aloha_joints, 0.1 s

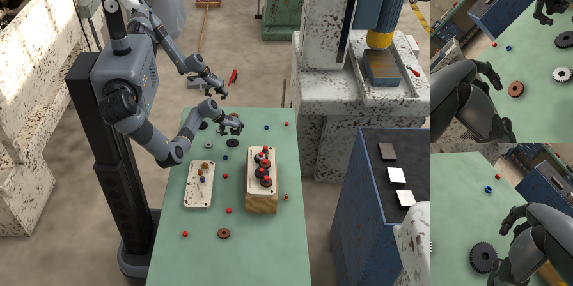R joints 27 0 -78 78 -10 -71 78, 421 178 66, 0 0 -100, 98 21 0, 24, tips 17 18 108, 26 74 109, 6 43 75, -13 40 67. L joints -50 85 -11 118 -15 -11 84, 330 401 114, 0 0 -100, -99 16 0, 30, tips 17 -14 108, 27 -78 109, 6 -44 75, -13 -40 66. Torso joints 858. Base. Camera 528 -1193 1358, -10 71 -70, 99 9 -5
[-0.870, 1.483, -0.197, 2.057, -0.261, -0.195, 1.468, 0.31, 0.017, -0.014, 0.108, 0.027, -0.078, 0.109, 0.006, -0.044, 0.075, -0.013, -0.040, 0.066, 0.477, 0.009, -1.355, 1.361, -0.181, -1.245, 1.358, 0.25, 0.017, 0.018, 0.108, 0.026, 0.074, 0.109, 0.006, 0.043, 0.075, -0.013, 0.040, 0.067, 0.858, 0.000, 0.000, 0.000]

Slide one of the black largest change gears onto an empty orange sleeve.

[-0.869, 1.484, -0.199, 2.058, -0.261, -0.196, 1.468, 0.32, 0.017, -0.014, 0.108, 0.027, -0.078, 0.109, 0.006, -0.043, 0.074, -0.013, -0.040, 0.067, 0.499, 0.038, -1.378, 1.365, -0.147, -1.186, 1.323, 0.41, 0.017, 0.007, 0.119, 0.027, 0.084, 0.120, 0.006, 0.043, 0.074, -0.013, 0.041, 0.067, 0.858, 0.000, 0.000, 0.000]
